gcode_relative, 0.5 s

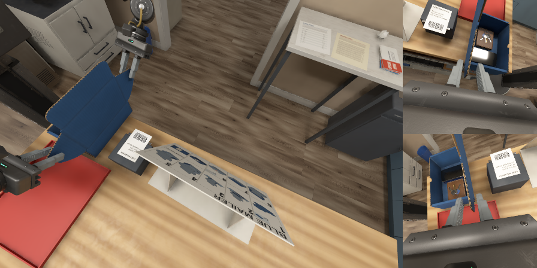R 636 -184 199, -6 70 -71, 100 0 -8, 28. L 633 165 199, -6 -71 -71, -100 0 9, 29. Base. Camera 1047 -154 677, -13 41 -90, 90 42 7

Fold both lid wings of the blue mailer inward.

T1 G91 G1 X-0.4 Y0.5 Z-0.3 A0.0 B0.0 C0.0 S22.1
T2 G91 G1 X0.3 Y-0.1 Z0.1 A-0.2 B-0.2 C-0.1 S37.6
